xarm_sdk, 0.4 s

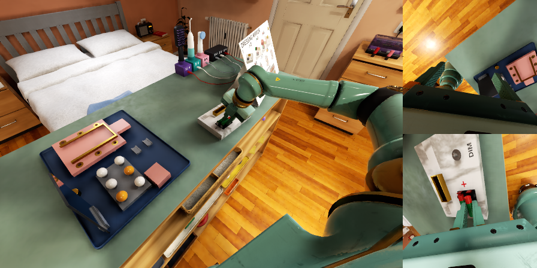R 520 -373 60, 34 9 -94, -91 -23 -35, 13. L 371 369 323, 1 0 -100, 87 -50 0, 110. Base. Head -30 47. Camera 147 -40 503, 59 -34 -73, -50 -87 0
right.set_servo_cartesian([519.5, -373.2, 59.7, -159.7, 0.1, -76.1])
right.set_gripper_position(98)
left.set_servo_cartesian([370.6, 369.4, 322.7, 179.8, -0.4, 60.3])
left.set_gripper_position(850)
base.move(0.0, 0.0, 0.0)
head.move(-30.0, 47.1)

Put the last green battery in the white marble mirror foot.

right.set_servo_cartesian([520.5, -373.2, 51.5, -159.5, 0.1, -76.0])
right.set_gripper_position(214)
